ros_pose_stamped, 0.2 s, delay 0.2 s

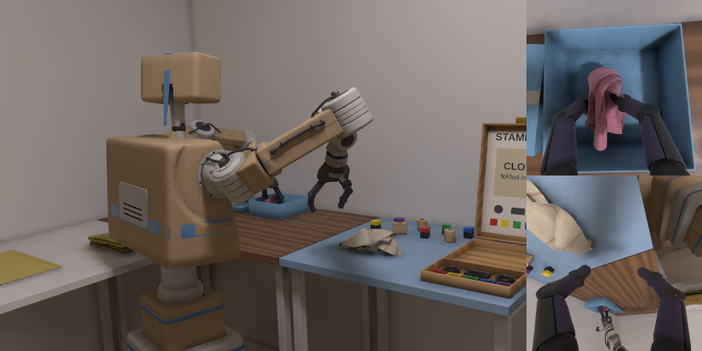R 406 -167 157, 11 41 -91, -96 26 0, 70, tips 0 -43 146, 0 43 147. L 646 419 34, 46 10 -88, 21 -98 0, 11, tips 0 1 145, 0 -26 146. Base. Camera -652 -1417 521, 55 82 -16, 82 -56 -5
right_pose: {position: {x: 0.4057, y: -0.1667, z: 0.1569}, orientation: {x: -0.592, y: 0.776, z: 0.132, w: 0.172}}
right_gripper: {position: 0.0699}
right_thumb: {thumb_x: 0.0000, thumb_y: -0.0434, thumb_z: 0.1457}
right_index: {index_x: 0.0000, index_y: 0.0431, index_z: 0.1471}
left_pose: {position: {x: 0.6462, y: 0.4187, z: 0.0344}, orientation: {x: -0.965, y: -0.101, z: -0.240, w: 0.027}}
left_gripper: {position: 0.0111}
left_thumb: {thumb_x: 0.0000, thumb_y: 0.0013, thumb_z: 0.1450}
left_index: {index_x: 0.0000, index_y: -0.0264, index_z: 0.1460}
base: {forward: 0.0000, left: 0.0000, turn_left: 0.000}

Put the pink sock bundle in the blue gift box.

right_pose: {position: {x: 0.4058, y: -0.1668, z: 0.1569}, orientation: {x: -0.592, y: 0.776, z: 0.133, w: 0.173}}
right_index: {index_x: 0.0000, index_y: 0.0423, index_z: 0.1475}
left_pose: {position: {x: 0.6461, y: 0.4179, z: 0.0355}, orientation: {x: -0.965, y: -0.100, z: -0.241, w: 0.027}}
left_gripper: {position: 0.0216}
left_thumb: {thumb_x: 0.0000, thumb_y: 0.0203, thumb_z: 0.1490}
left_index: {index_x: 0.0000, index_y: -0.0304, index_z: 0.1470}
